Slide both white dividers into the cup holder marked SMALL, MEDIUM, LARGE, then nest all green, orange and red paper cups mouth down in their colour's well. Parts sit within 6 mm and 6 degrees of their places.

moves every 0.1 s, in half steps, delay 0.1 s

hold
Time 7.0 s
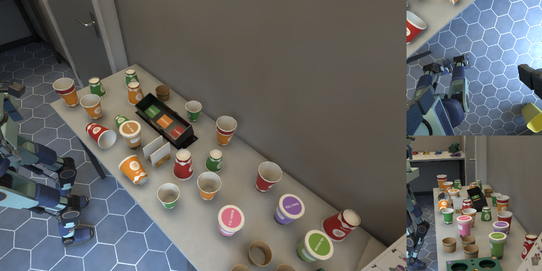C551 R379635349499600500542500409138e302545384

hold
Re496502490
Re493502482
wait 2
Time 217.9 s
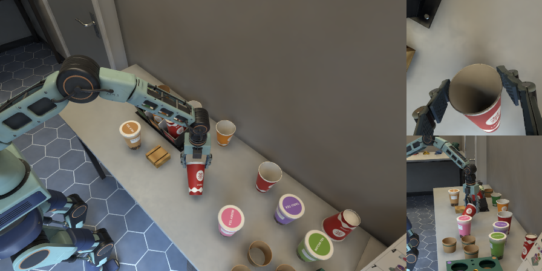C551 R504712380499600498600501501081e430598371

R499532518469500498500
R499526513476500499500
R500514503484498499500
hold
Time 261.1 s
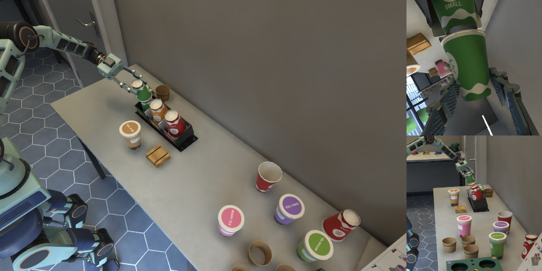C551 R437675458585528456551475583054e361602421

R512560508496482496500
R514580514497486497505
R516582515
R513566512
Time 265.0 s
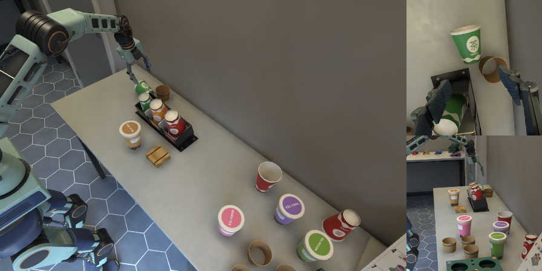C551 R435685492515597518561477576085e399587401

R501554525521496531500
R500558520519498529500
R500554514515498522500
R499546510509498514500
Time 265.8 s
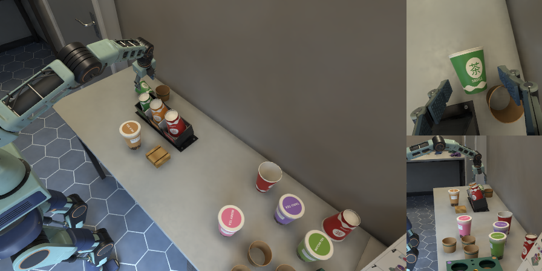C551 R435702499486592535564482574085e415605398

R499526504
R496552507
R493572513
R495574514
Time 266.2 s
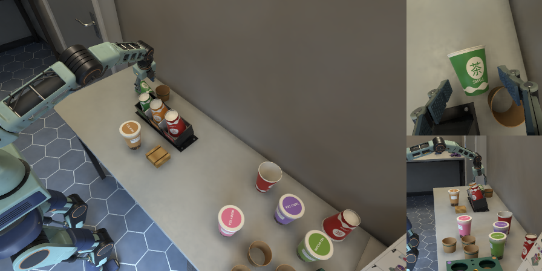C551 R434709500486593535564482574085e415612401

R496558510
R497534506501500499472
R500514503
R500506500500500500500
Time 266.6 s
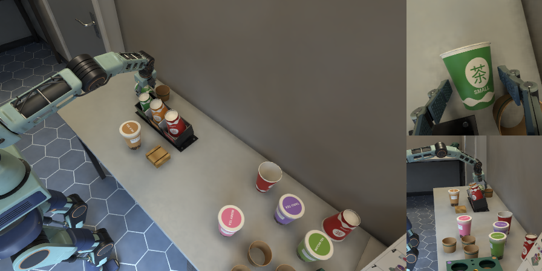C551 R434720502486592535564482574084e415618403

hold
hold
hold
hold
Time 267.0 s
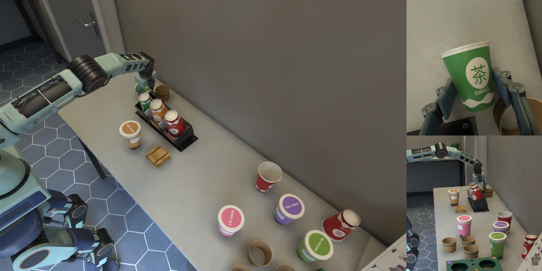C551 R433720502486592535564482574060e415619403

hold
hold
hold
R500490500
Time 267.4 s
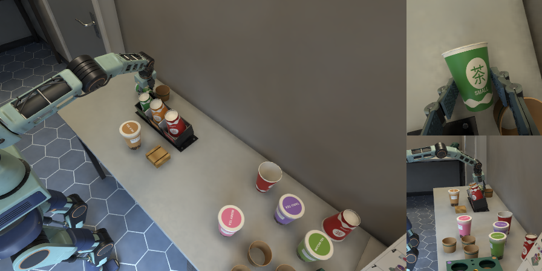C551 R433720502486592535564482574058e415619403

R500474500500500497500
R501450496495500487500
R501436490490500476500
R500430486487500468500
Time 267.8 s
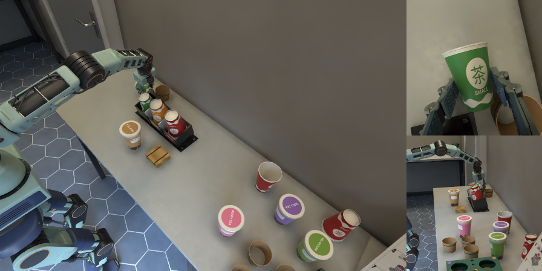C551 R434713501492594533563479575057e411608403

R498430479486500465500
R499432472485502466500
R501436467485502466500
R502438466484500465500
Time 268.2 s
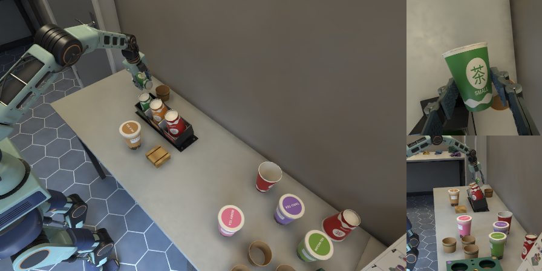C551 R434698496516596523557472577057e397590404

R502442463484500465500
R501446462482500466500
R499450460482502466500
R500450459484502465500
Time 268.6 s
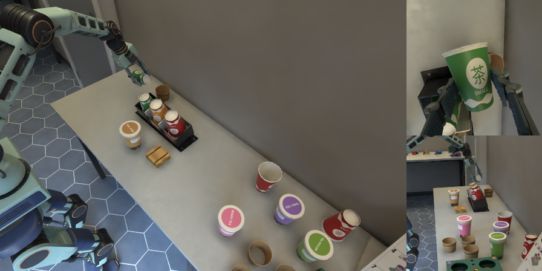C551 R434687489537592514550468580057e386582404

R500454459485502466500
R500458459482502466500
R500462459482502466500
R502466460482502466500
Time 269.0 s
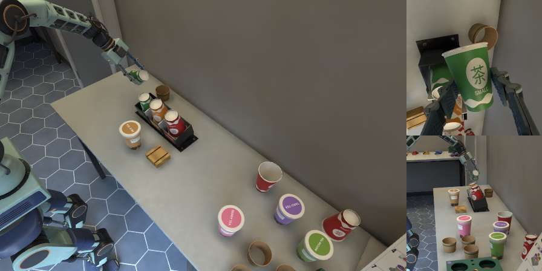C551 R434676479561579502541466584057e369575404

R502468458482502466500e459498505
R502472460484502465500
R502476460484502465500
R501482462482502466500
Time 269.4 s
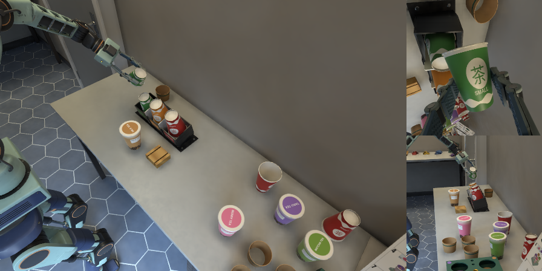C551 R435669470579561493533466588057e360575405

R501486465482504466500
R503490467482504466500
R504498470484502468500
R504508473484502468500
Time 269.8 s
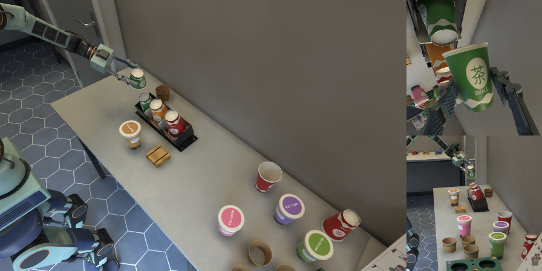C551 R435666462591538485527471592057e353581410

R502516477484504468500
R504528484484504468500
R504538490485504469500
R504540496490502476500
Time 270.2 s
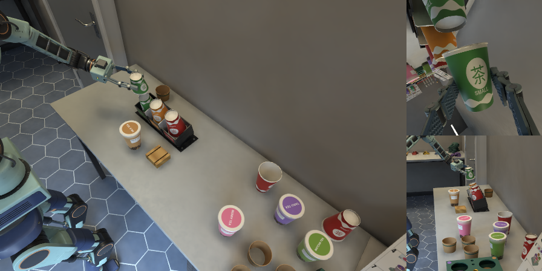C551 R436670458597513480523476594057e347597419

R504534501494502489500
R504518501498500496500
R503506500
R500500500500500500500
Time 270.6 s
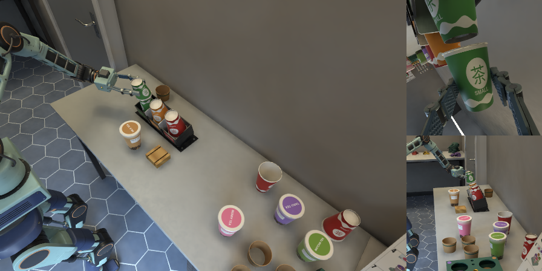C551 R437676458598503479522478595057e347605422

R500500500
hold
R500504500
R504520504499498501500
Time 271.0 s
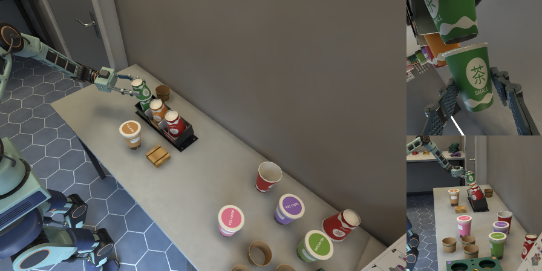C551 R437676458598503478522478595057e347605422

R509544508499496501500
R514568514500496500500
R516584518500498500505
R513576515
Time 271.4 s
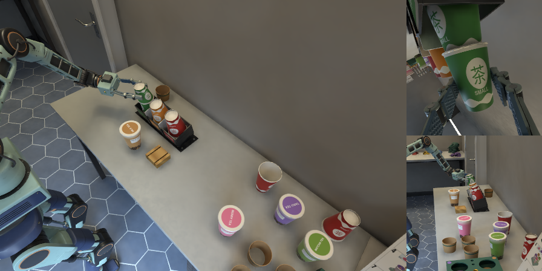C551 R439688460598504480520479596057e349617425

R510558510
R506534506
R503518506
R502510504
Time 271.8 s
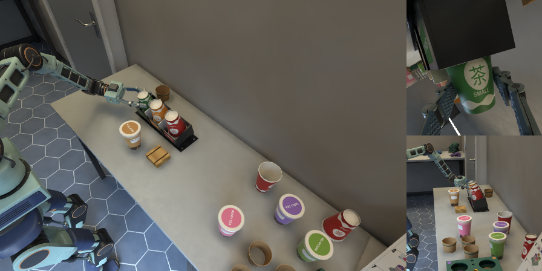C551 R441698462598504480520479596063e351626427

R501508501500498500513
hold
R500502500
R500500500
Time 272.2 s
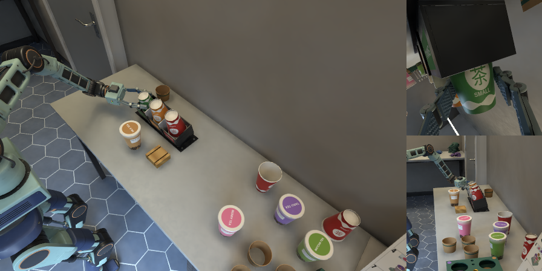C551 R441700462598504481520479596076e351627427

hold
hold
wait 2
R490486499
R477468498
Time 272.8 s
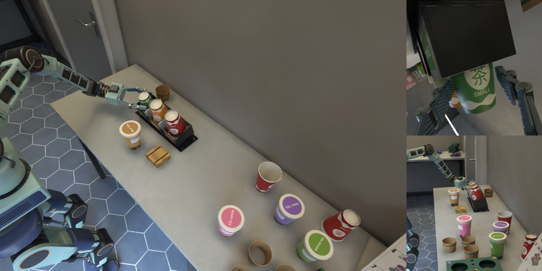C551 R441699462598504481519479596076e350626427

R462444494
R455428493503502500500
R469432489516506504500
R493448487527510509500
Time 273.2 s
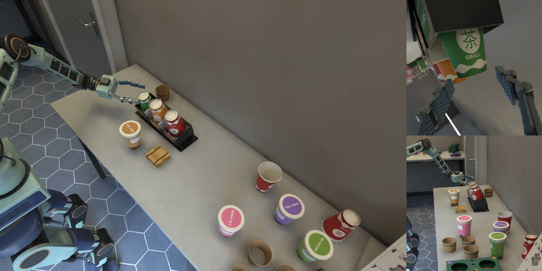C551 R433685461598506480521474594076e345611424

R515458484533512512500
R528460480534512511500
R538462475534512511500
R545466473534512511500
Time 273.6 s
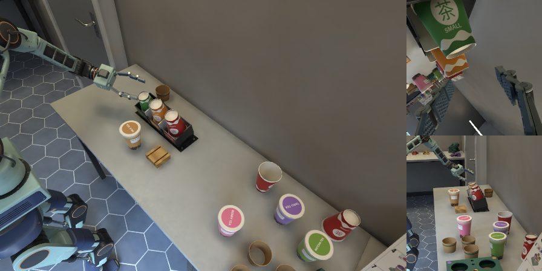C551 R438676456595520475531453583076e350597419

R553466470534512511500
R559468468534512511505
R564470465534512511500
R566472466534510511500
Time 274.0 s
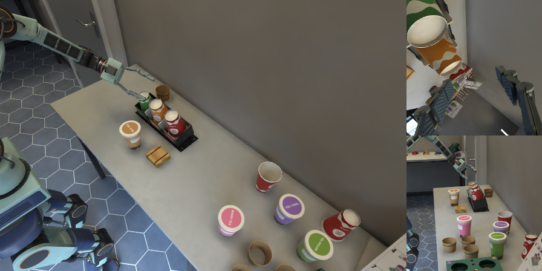C551 R449670450591532474541438567081e355587414

R570474464534510511500
R575474461534510511500
R577478463533510512500
R577478463533510512500
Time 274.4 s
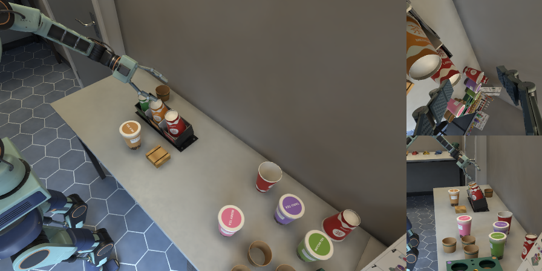C551 R464665442586545477551427546081e364576405

R577480463534510511500
R581482461536510512505
R583484460536510512500
R585484460534510511500
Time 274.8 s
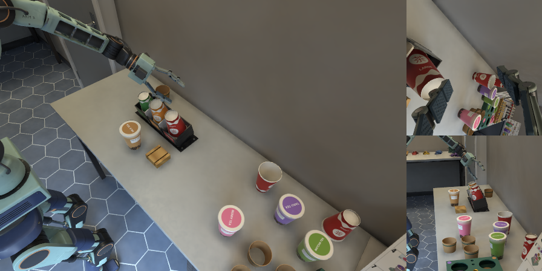C551 R484660432579559485561423518086e376567394

R585486460534512511500
R584490461534510511500
R583492463536510509500
R583492460536510509500
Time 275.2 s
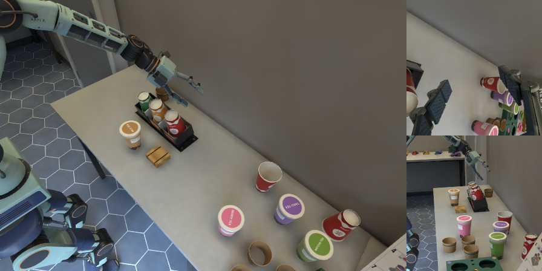C551 R503658423574567495567426492086e388565385

R580496463534510511500
R584498461534510511504
R583504463534508511500
R581506464534508511500
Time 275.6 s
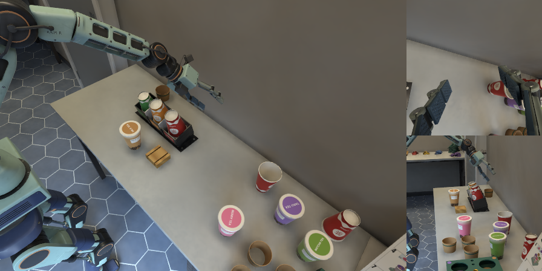C551 R520658415568573507571437468090e403567373

R578508464536510512497
R574512466536510512500
R573516467536510509500
R569522472536510509500
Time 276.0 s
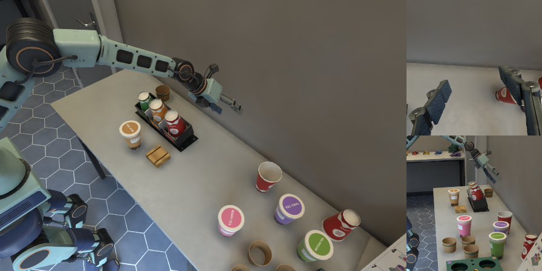C551 R535660408564575519572452450087e416571361

R566528472534510511500
R562532473534510511500
R555538478536508509504
R548544482536508509500
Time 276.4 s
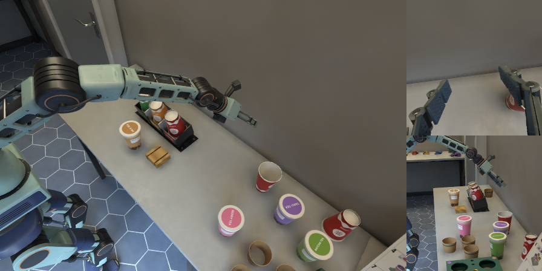C551 R551666401560572535569475432088e432587343

R538556484534510511500
R527560489533510509497
R515554495527508506500
R508542497518504504500
